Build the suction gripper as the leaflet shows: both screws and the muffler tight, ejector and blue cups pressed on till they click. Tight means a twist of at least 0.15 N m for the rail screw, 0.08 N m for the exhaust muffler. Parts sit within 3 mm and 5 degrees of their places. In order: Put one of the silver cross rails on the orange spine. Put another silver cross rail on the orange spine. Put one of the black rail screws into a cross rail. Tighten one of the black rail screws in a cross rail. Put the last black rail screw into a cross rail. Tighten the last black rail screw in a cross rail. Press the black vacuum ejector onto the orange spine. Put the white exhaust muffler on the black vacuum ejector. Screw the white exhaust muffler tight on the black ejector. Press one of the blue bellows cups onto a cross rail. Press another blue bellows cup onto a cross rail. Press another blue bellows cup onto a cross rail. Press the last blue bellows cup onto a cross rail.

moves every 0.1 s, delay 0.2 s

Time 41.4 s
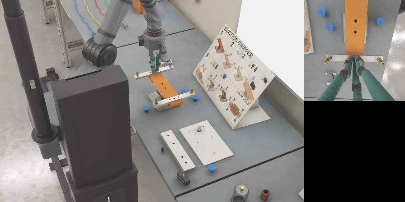C543 R502790621500600500454500411012e479668595

R500501500500558500500
R500501500501558500500
R500501500501557499500
R500501501500558500500
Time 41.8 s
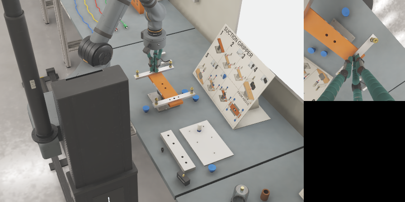C543 R502790621499600499402499479011e478669595

R500501501500558500500
R500501500500558500500
R500501500500558500500
R500501500501557500500
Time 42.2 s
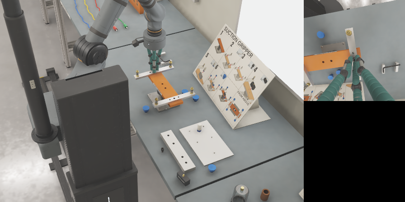C543 R502789621500600500422500562011e475670596

R500501500501557500500
R500501501500557500500
R500502501500558500500
R500502500500557500500
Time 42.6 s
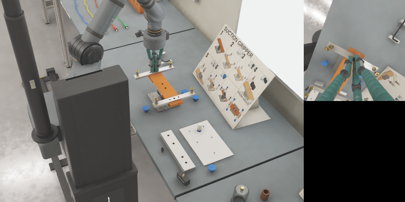C543 R502789621500600500498500600012e473671595

R500502500500558500500
R500502500500558500500
R500502500500557500500
R500502500500557500500
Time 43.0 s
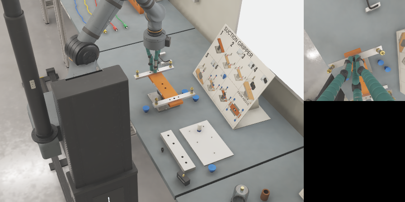C543 R502789621500600500577500564011e471673595

R500502500500558500500
R500502500500558500500
R500502500500557500500
R500502500500554500500
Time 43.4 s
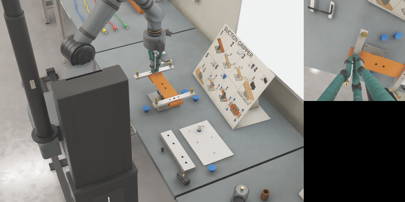C543 R502790621500600500598500482011e469674595

R500502500500533500500
R500502500500512500500
hold
hold
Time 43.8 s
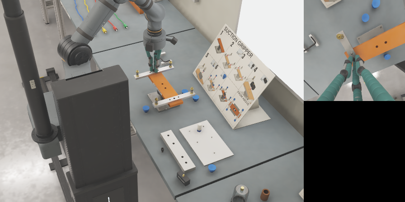C543 R502789621500600500562500422011e468675595

R500502500500499500511
hold
hold
hold
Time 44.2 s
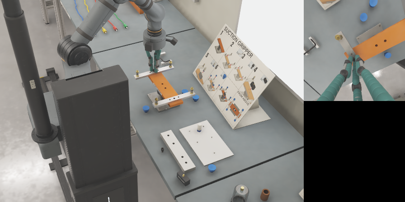C543 R502789621500600500560500420012e468675595

R499503500
hold
R500502500
R500499500
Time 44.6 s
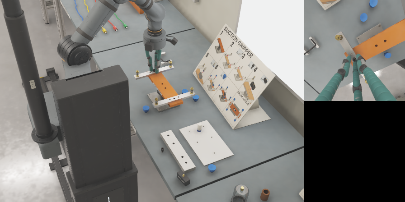C543 R502789621500600500560500420022e468675595

R500495500500495500500
R500495501500475499500
R500497501500453499500
R500499500500443500500
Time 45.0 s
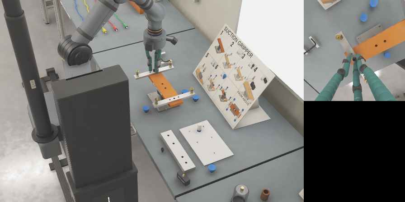C543 R502788621500600500562500422023e468675594

R501500500500443500500
R501500500500443500500
R500500500500443500500
R500500500500443500500
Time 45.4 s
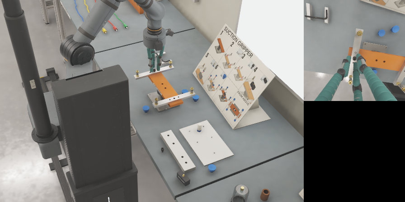C543 R503788621500600500599500489023e469673594

R500501500500443500500
R500500500500442500500
R500500500500442500500
R500500500500443500500
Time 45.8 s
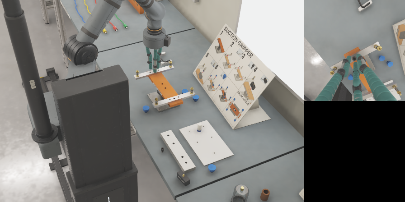C543 R503788621500600500572499569023e470672595

R500500500499443500500
R500500500499442500500
R500500500500443501500
R500500500500443501500
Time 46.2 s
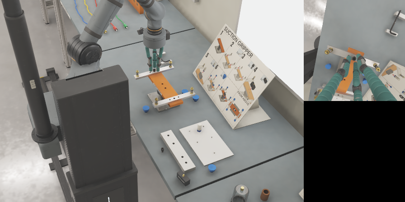C543 R502788621500600500491500600023e472670595

R500500500500443500500
R500500500500443500500
R500500500500443500500
R500500500500442500500
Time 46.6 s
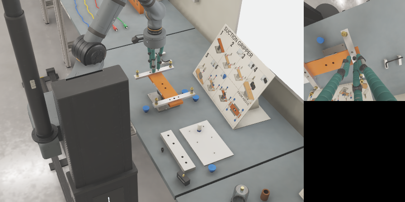C543 R502788621500600500418500557023e474669595

R500500500500443500500
R500501500499443500500
R500500500500443500500
R500500500500442501500
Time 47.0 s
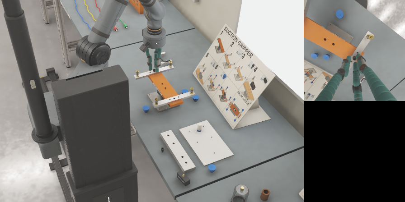C543 R502788621500600500404500473023e476668594

R500500500500443500500
R500501500500443500500
R500502500500442500500
R500503500500443500500
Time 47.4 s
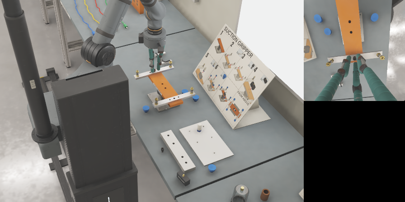C543 R502788621500600500459500409023e478667594

R500503500500447500500
R500502500500467500500
hold
R500500500500499500500
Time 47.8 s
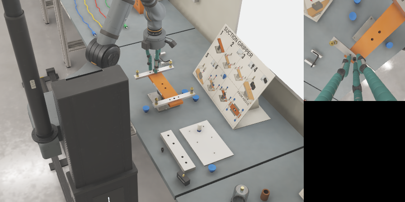C543 R502789621500600500542500409023e481667594

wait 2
R500501500
R500501500500500500477
R500501500
hold
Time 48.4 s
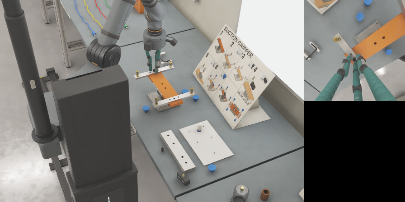C543 R502789621500600500551500414023e481667594

hold
hold
hold
R500500500500504500500
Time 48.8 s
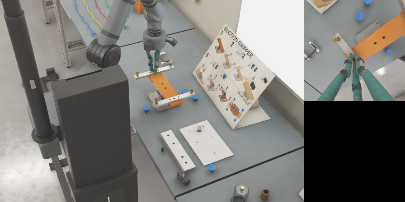C543 R502790621500600500551500414012e481668594

R500500500500524500500
R500500500500546500500
R500500500500556500500
R501500500500558500500
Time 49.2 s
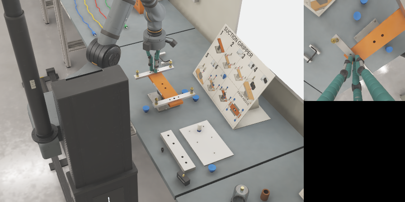C543 R502790621500600500537500407012e481668594

R500500500500559500500
R500500500500558500500
R500500500500558500500
R500500500501558500500
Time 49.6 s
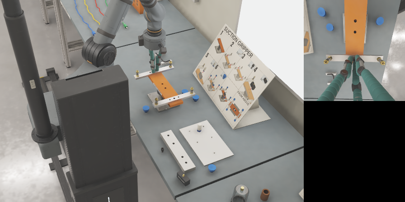C543 R502790621500600500453500412011e479668595

R500501500501558500500
R500501500501557500500
R500501500500557500500
R500501500500557500500
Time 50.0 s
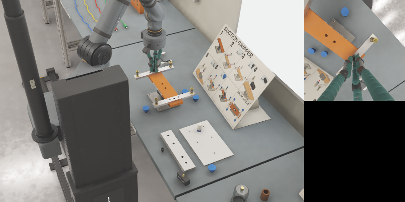C543 R502789621500600500402500480011e477669595

R500501500500558500500
R500501500500557500500
R500501500500558500500
R500501500500558500500
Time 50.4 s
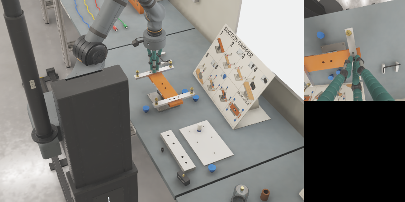C543 R502789621500600500422500563011e475670595

R500501500500557500500
R500501500500558500500
R500501500501557500500
R500501500500557500500
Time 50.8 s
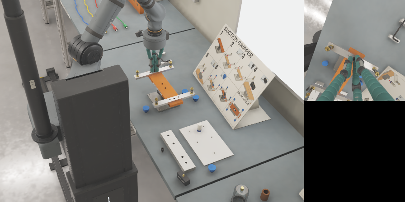C543 R502789621500600500499500600011e473671596

R500501500500557500500
R500501500500558499500
R500501500500558500500
R501501500500557500500
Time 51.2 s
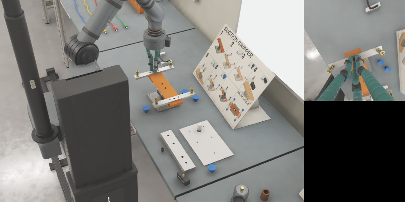C543 R502789621500600501576500565011e471673595

R501501500500557500500
R501502500500558500500
R501502500500558500500
R501502500500553500500
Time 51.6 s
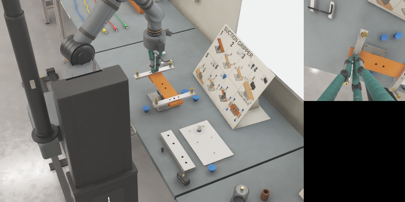C543 R502789621500600500598500482010e469674595

R501502500500533500500
R501502500500511500500
hold
hold
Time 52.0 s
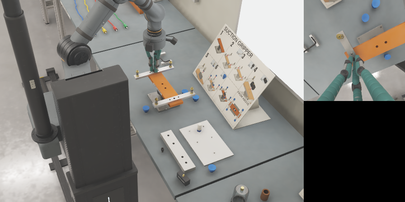C543 R502789621500600500562500421010e468676595

R501502500500499500513
hold
hold
R500502500
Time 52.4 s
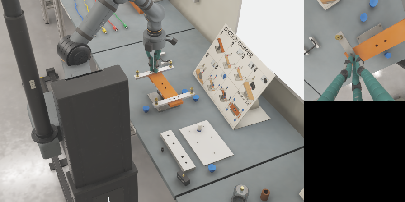C543 R502789621500600500560500420011e468676594

hold
hold
R499500500
R499496500
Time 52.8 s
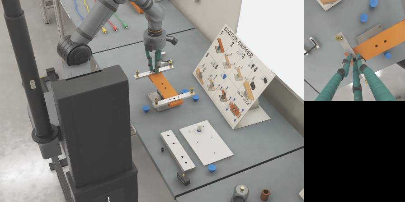C543 R503789621500600500560500420023e468675594

R500494500499487500500
R500496500499463500500
R501499501500447500500
R500500501500443500500
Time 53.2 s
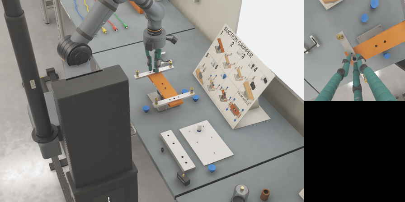C543 R502788621500600500566500425023e467675594

R500500500500442500500
R500500500500442500500
R500500500500443500500
R500500500500443500500
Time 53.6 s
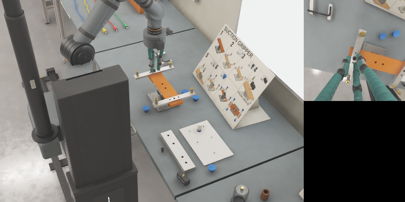C543 R502788621500600500600500499023e469673595

R500500500500443500500
R500500500500442500500
R500500500500443501500
R500500500500443501500
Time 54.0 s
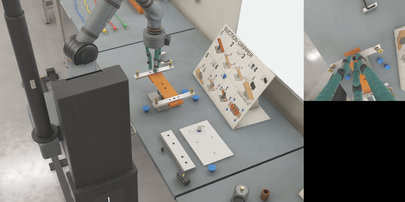C543 R502788621501600500564500577023e470672595

R500500500500442500500
R500500500500442500500
R500500500500443500500
R501500500500443500500
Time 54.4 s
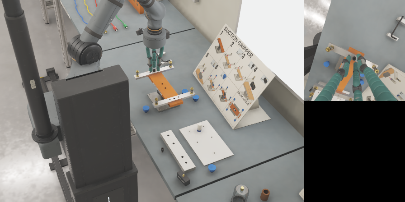C543 R502788621500600500482500598023e472670595

R500500499500442500500
R500500500500443500500
R500500500499443500500
R500500500499442500500
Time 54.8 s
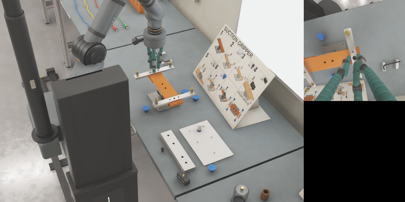C543 R502788621500600500413500549023e474669595

R500501500500442500500
R500501500500443501500
R500500500500443500500
R500500500500443500500
